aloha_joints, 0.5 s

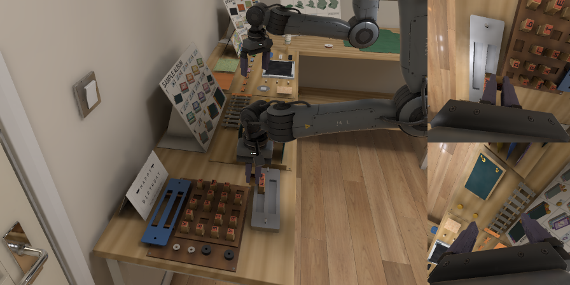R joints -15 4 -1 117 15 -102 32, 340 -272 210, 0 0 -100, 71 71 0, 94. L joints -21 6 -3 102 -27 -80 -56, 287 222 87, 0 0 -100, 100 3 0, 15. Torso joints 771. Base. Camera 238 953 735, 18 -79 -58, -98 -20 -2
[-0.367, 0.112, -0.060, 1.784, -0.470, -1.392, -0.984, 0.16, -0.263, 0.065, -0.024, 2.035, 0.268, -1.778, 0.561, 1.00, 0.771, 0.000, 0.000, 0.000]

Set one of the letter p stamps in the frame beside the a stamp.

[-0.416, 0.173, -0.131, 1.738, -0.365, -1.283, -0.989, 0.00, -0.263, 0.066, -0.025, 2.036, 0.268, -1.777, 0.562, 1.00, 0.771, 0.000, 0.000, 0.000]
